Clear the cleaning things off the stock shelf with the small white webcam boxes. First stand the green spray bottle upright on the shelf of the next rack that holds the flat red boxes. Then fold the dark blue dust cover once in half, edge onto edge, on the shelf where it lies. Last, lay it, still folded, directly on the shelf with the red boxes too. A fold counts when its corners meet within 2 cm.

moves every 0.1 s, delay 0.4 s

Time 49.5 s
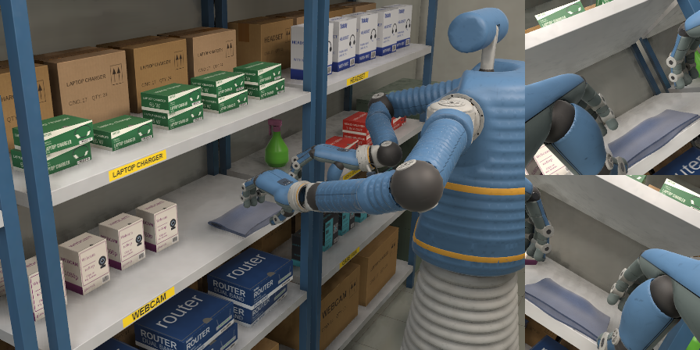C522 R533709755443580518427441535059t526532698i537617700m507617699r478617694e615661838 L500709706469580551555559441058t527467698i537383700m507383700r478382694e579633560

R493532507506498507500t500479500i500521500m500521500r500519500e503514496 L493531506504497509500t500521500i500479500m500480500r500481500
R491539509507497509500t500475500i500524500m500524500r500522500e503516494 L491537509505497511500t500525500i500476500m500476500r500478500
R487540512507497510500t500475500i500522500m500525500r500524499e504517495 L488538511505497511500t500524500i500476500m500475500r500475500
R483538514506498508500t501481501i500519501m500524500r501520499 L484537515504498510500t500521501i500480501m500476500r500479499
R478534518505498507500t501488501m500515500r500515500 L479534517502498508500r500485500e423490558
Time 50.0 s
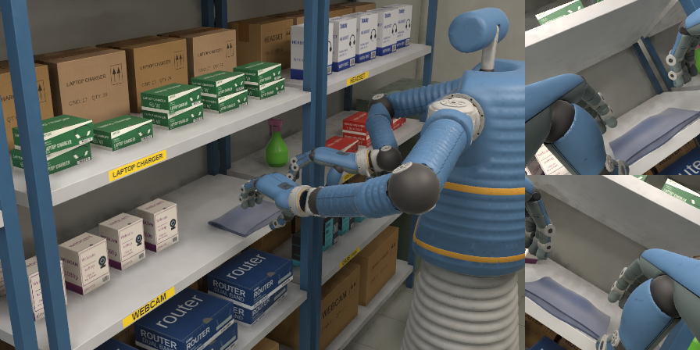C522 R532712755441578520428438533077t526524698i537627700m507627700r478628694e615661837 L499712707465578552554562443077t527476698i537374700m507373700r478373694e578635561

R472529521t500492499i500507499r500510500 L471529522500499505500t500509500i500493499r500491500
R466524526501499502500i500504499r500505500 L465525525499499502500
R461518529 L460520528
R461515529e502499504 L460517528498499500500
